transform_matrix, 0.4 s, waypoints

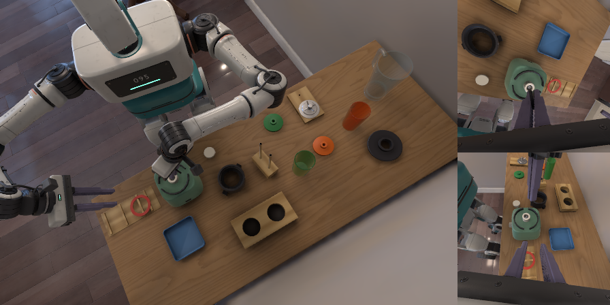R 452 -205 267, 0 54 -84, 100 0 0, 30. L 426 -13 226, 0 -33 -94, 63 -73 26, 4. Base. Camera 712 188 1067, -33 -1 -95, 30 95 -11
right matrix: 0.001 1.000 0.004 0.452 0.839 -0.003 0.544 -0.205 0.544 0.003 -0.839 0.267; gripper: 0.030
left matrix: 0.774 0.633 0.002 0.426 0.598 -0.731 -0.329 -0.013 -0.207 0.256 -0.944 0.226; gripper: 0.004
base: 0.000 0.000 0.000

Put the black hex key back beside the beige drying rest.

right matrix: 0.003 1.000 -0.001 0.452 0.834 -0.001 0.552 -0.205 0.552 -0.002 -0.834 0.267
left matrix: 0.196 0.981 -0.007 0.434 0.878 -0.179 -0.444 -0.002 -0.436 0.081 -0.896 0.239; gripper: 0.000
